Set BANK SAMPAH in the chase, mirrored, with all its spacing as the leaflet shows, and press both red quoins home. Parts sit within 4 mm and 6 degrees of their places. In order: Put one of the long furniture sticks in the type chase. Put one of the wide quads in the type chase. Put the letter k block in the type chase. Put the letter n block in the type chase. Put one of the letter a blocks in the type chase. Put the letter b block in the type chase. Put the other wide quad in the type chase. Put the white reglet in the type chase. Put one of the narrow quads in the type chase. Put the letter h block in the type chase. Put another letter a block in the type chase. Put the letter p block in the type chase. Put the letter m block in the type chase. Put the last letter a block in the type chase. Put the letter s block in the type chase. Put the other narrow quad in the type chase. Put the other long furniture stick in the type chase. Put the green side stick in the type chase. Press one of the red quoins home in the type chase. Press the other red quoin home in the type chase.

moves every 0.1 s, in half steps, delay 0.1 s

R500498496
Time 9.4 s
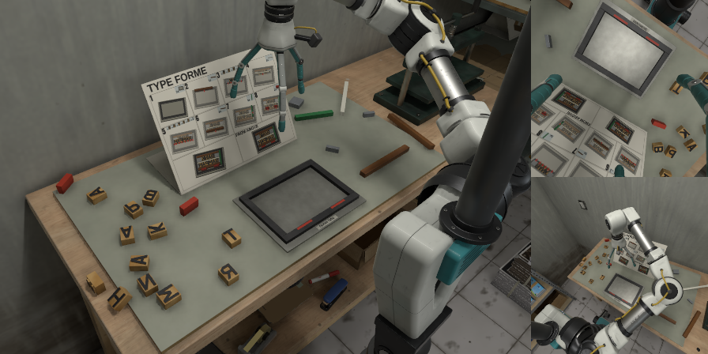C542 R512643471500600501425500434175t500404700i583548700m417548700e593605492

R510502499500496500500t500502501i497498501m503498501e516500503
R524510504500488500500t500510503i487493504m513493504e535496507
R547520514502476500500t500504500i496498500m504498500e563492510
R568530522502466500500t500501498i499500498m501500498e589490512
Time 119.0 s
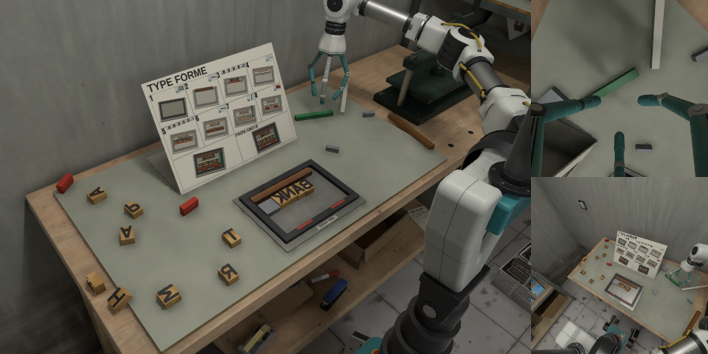C542 R558690557496599484569491428060t500463700i532518700m469518700e639631525

R473500534494544503500
R471502531494544503500
R469502531496546504500
R463502527496546504500
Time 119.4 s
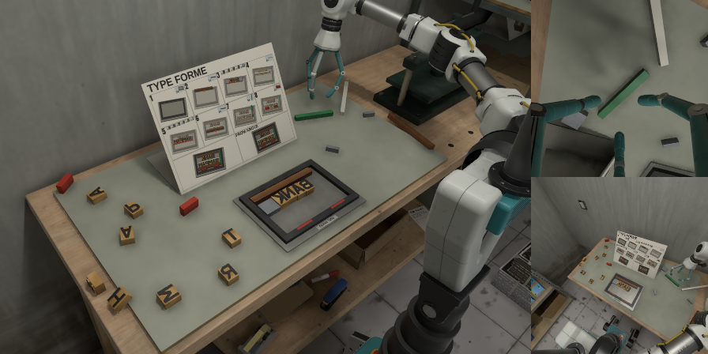C542 R553690563490598482549489413060t500463700i532518700m469518700e633632525

R462504523495544506500
R455506514495544508500
R447508505495544508500
R435512490495544510500
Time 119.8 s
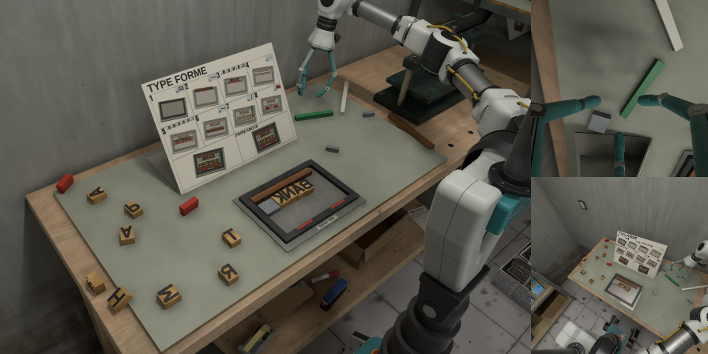C542 R546692567482597482525487404060t500463700i532518700m469518700e628633524

R422516477495542510500
R423520469495538510500
R429518467497532510500
R443512470497526508500
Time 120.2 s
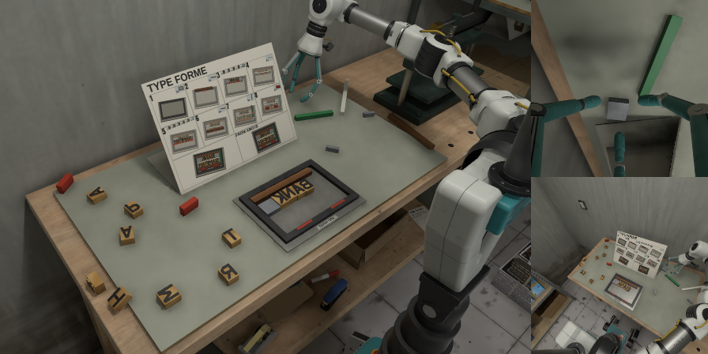C542 R533695565473595484503485401060t500463700i532518700m469518700e625636524

R458508476499520506500
R473504485500512504500
hold
hold
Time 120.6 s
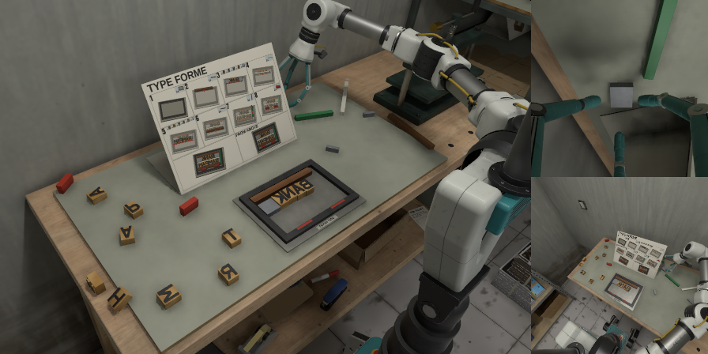C542 R525696562469594487493484402060t500463700i532518700m469518700e624638523

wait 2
R499502494
R495508491
R491518489
R487526487
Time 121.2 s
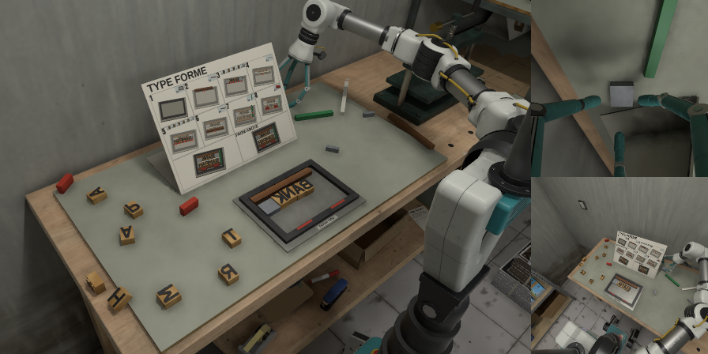C542 R525697561469594487493484402060t500463700i532518700m469518700e623639523

R487530487
R487532487
R491530489
R495526491
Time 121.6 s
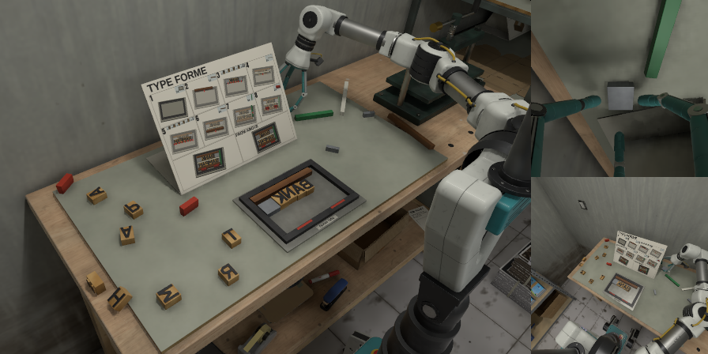C542 R523702560469594487493484402060t500463700i532518700m469518700e622641523

R497520494
R499514494
R498508496
hold
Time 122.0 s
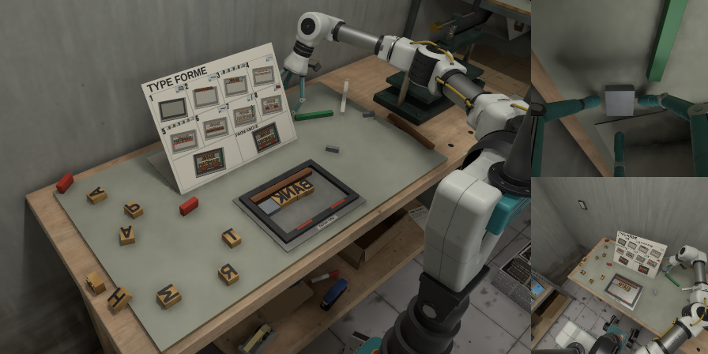C542 R522706559469594487493484402060t500463700i532518700m469518700e622643523

hold
hold
Rt500503500i497498500m503498500
Rt500506500i495497500m505497500
Ri495497500
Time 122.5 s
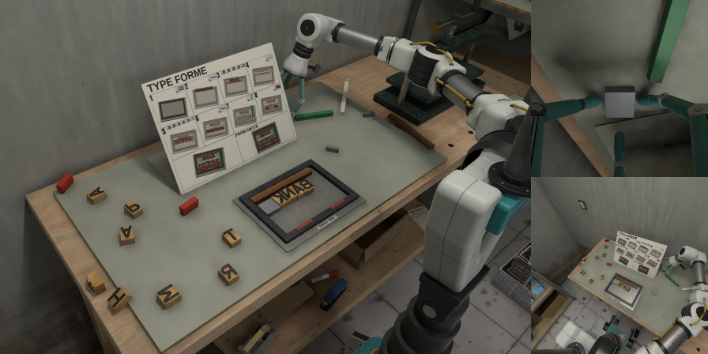C542 R522707559469594487493484402059t500464700i531518700m469518700e622643523

Rt500506500i495497500m505497500
Rt500503499i496498499m503498499
Rt500507498i491495497m509495497
Rt500509498i489493497m510494497
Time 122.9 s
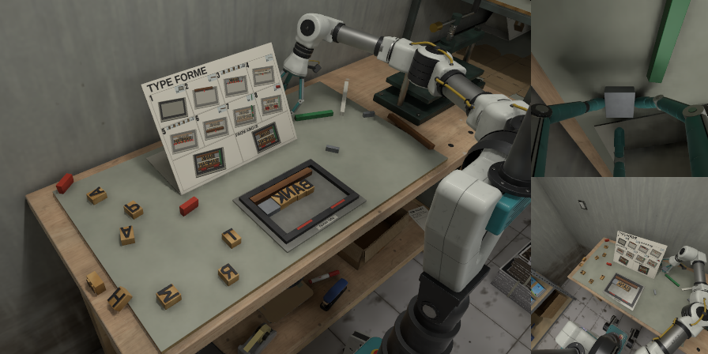C542 R522707559469594487493484402045t500471700i526515700m475514700e622643523

hold
Rt500509498i491491497m505498499
Rt500508499i493489498m502499500
Rt500506499i494490498m500500501
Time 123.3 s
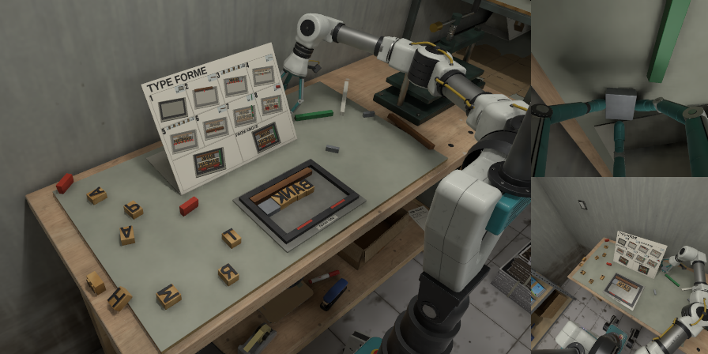C542 R522707559469594487493484402035t500473699i522516699m486508697e622643523

Rt500505499i496491498m497501501
Rt500504499i497493499m496502501
Rt500503499i498494499m495503501
Rt500502499i498495499m496503501
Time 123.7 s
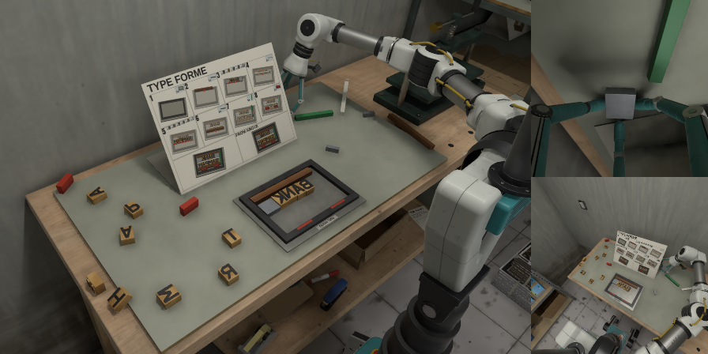C542 R522707559469594487493484402037t500473699i524515699m484509697e622643523

Rt500504499i496494498m498501500
Rt500507499i491492498m504498499
Rt500509498i490491497m506496498
Ri490491497m506497499
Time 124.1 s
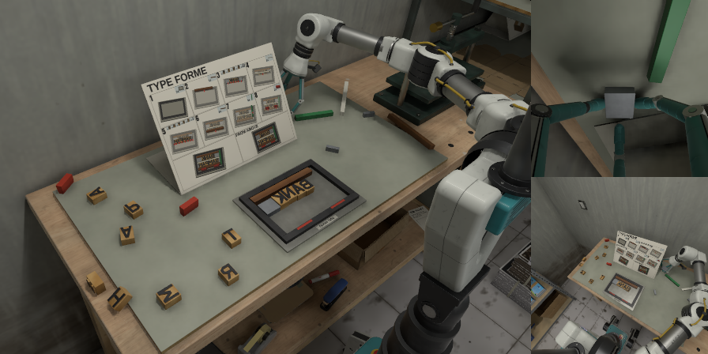C542 R522707559469594487493484402039t500472699i525514699m481511698e622643523

Rm502499500
Rt500506499i493491498m499501501
R500494496t500504499i496492498m496502501
R502488496t500503500i497494499m495503501
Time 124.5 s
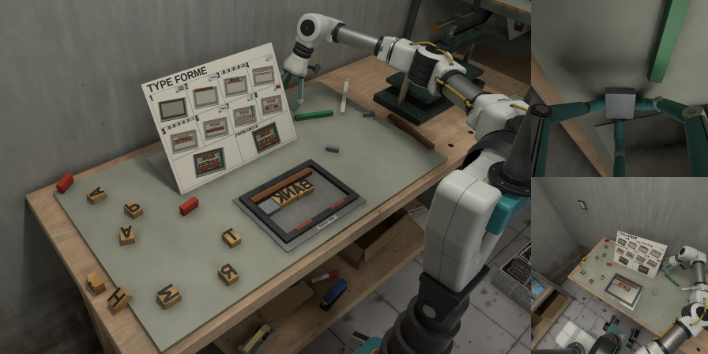C542 R522707559469594487493484402035t500473699i524515700m485509697e622643523

R502480496500498502500t500503500i498495499m495503501
R504476498t500505499i495494498m499501500
R504476498t500507499i493493498m502499500
R502476498500500500500t500507498i492492498m503498499
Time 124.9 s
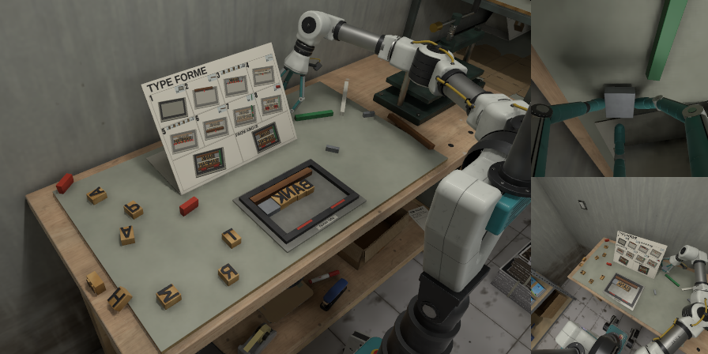C542 R522705559468594486493483402040t500472700i525514700m481511698e622643523

R502480498m503498499
Rt500506499i494493498m500499500
Rt500504499i495493498m498501500
hold
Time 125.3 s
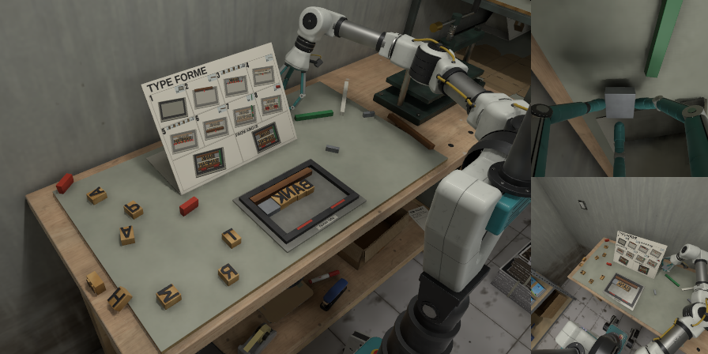C542 R522702560468594486493483402037t500473699i524515700m483509698e622641523

Rt500504499i496494498
Rt500506499i494493498m501500500
R500494498t500509498i490491497m505497499
R508480501i490490497
R522464506
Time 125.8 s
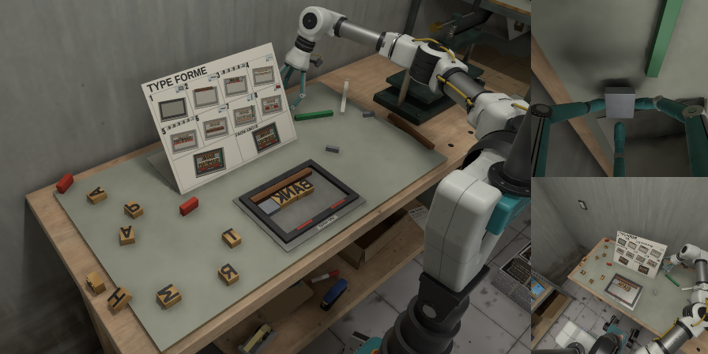C542 R522702560468594486493483402036t500473699i524515699m485509697e622641523

R549452513t500506499i493491498m499501501e535476507
R577452517t500505499i495492498m496502501
R597460517500496500500t500504500i497494499m495503502
R606470510500488500500t500503499i497495499m495503501
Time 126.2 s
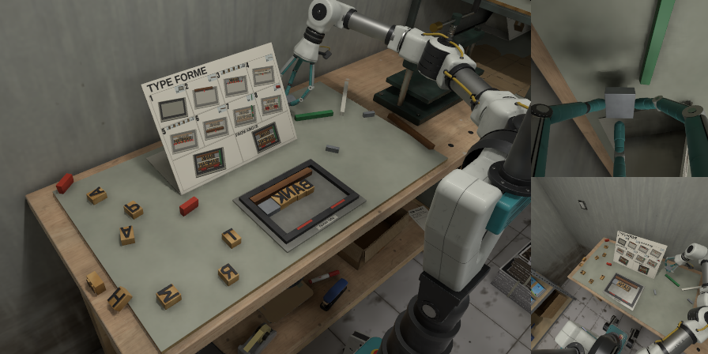C542 R531695562468594487493484402037t500472699i524514700m484509698e628638524

R597478497498476500500t500503499i497496499
R580484481498466498500i497496499
R561488470500458498500t500506499i493493498m503498499
R546492462500454498500t500509498i490491497m506496498
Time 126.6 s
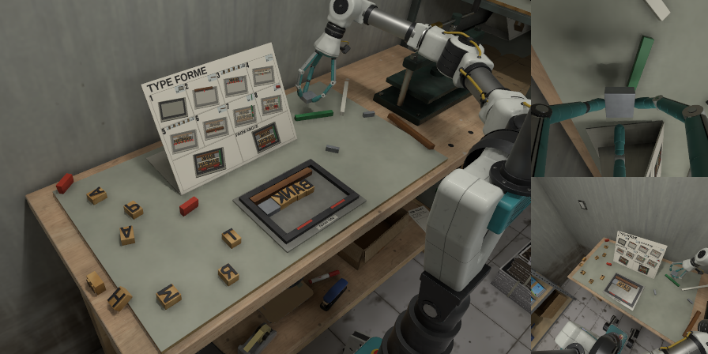C542 R546692562470594482507483402041t500472699i525514700m480511698e641637526

R536494459500454500500i489491497m506496498
R532496459498454500500
R530496459500454500500t500507499i492491498m500501501
R530496459500454500500t500505499i496492498m497502501
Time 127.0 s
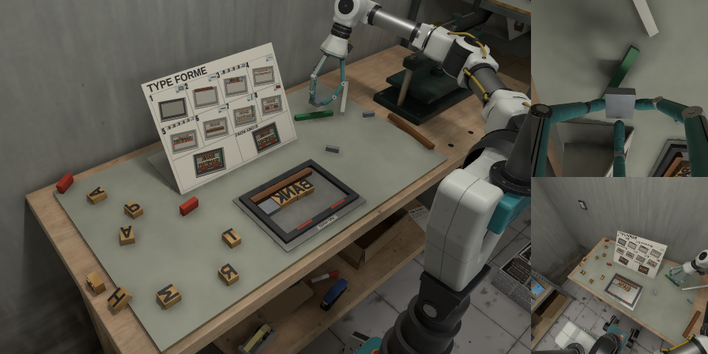C542 R553692555476594475532483407034t500473699i523515700m486507696e645637526

R530496457500454500500t500504500i497493499m496503502
R530498457500456498500t500503500i498494499m495503502
R530498459500456498500i497496499m496502501
R528498458500454498500t500503499i497497499
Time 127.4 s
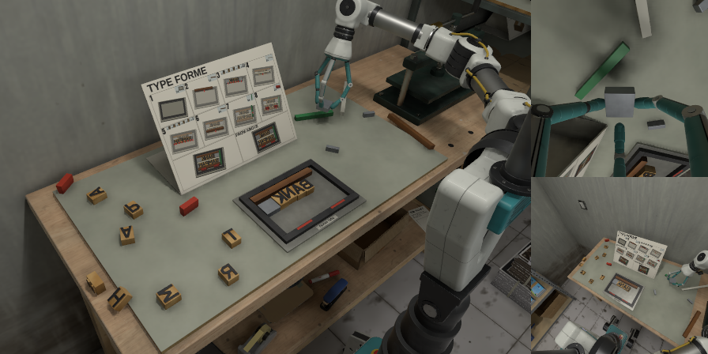C542 R559692548483594470555484418040t500472700i525514700m481511699e647638526

R528496458498454500500m498501500
R524496456498454500500t500502499
R522498456498456500500t500504499i495495498m501499499
R518498456500456500500t500507499i492493498m505497499
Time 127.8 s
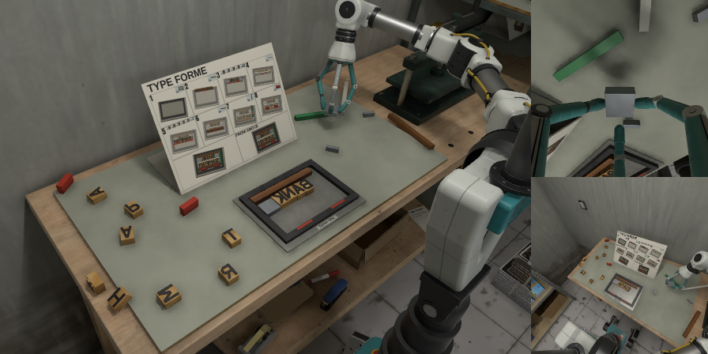C542 R564692541492594466575483436042t500472699i525515700m479512699e648638526

R516498455500454500500t500509498i489492497m507496498
R514496455500454500500t500509498i489491497m506497499
R512496455500454500500t500506499i493491498m501500500
R508496457500456500500t500504499i496492498m497502501
